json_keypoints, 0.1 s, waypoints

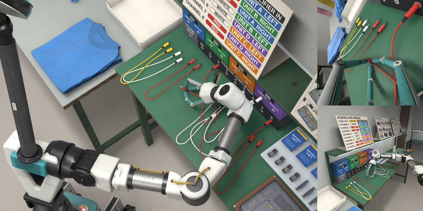R 597 -418 16, 28 68 -68, -26 -63 -73, 14, tips 0 -13 199, 12 7 199, -11 7 199. Base. Camera -341 -785 1829, 41 22 -89, 33 -94 -9
{"arm": {"points": [563.1, -499.7, 96.9, 601.1, -407.4, 28.1, 592.2, -428.9, 2.9], "thumb": [0.0, -13.4, 199.3], "index": [12.1, 6.7, 199.2], "middle": [-11.5, 7.0, 199.1]}, "base": [0.0, 0.0, 0.000]}

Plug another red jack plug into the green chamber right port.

{"arm": {"points": [569.0, -499.8, 93.4, 601.9, -405.7, 24.3, 594.3, -428.0, -1.0], "thumb": [0.0, -14.2, 199.4], "index": [11.9, 6.2, 199.2], "middle": [-11.7, 7.2, 199.2]}, "base": [0.0, 0.4, 0.000]}
